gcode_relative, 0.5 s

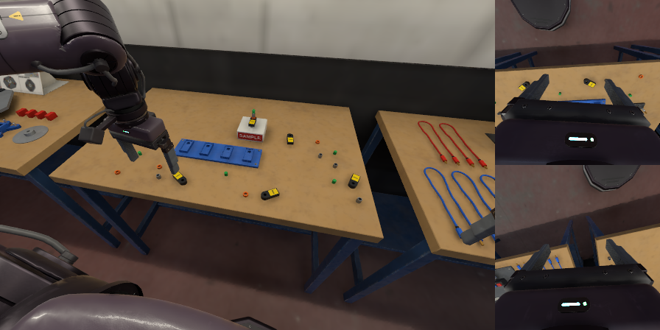R 404 -352 237, 0 0 -100, 0 100 0, 110. L 361 355 240, 0 0 -100, 0 100 0, 110. Base. Head 20 46. Camera 123 23 582, 65 24 -72, 35 -94 0

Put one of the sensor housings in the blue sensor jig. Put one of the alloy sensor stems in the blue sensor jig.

T1 G91 G1 X1.9 Y1.8 Z-0.1
T2 G91 G1 X1.9 Y1.8 Z-1.2
M100 (base) 80.8 75.6 2.8
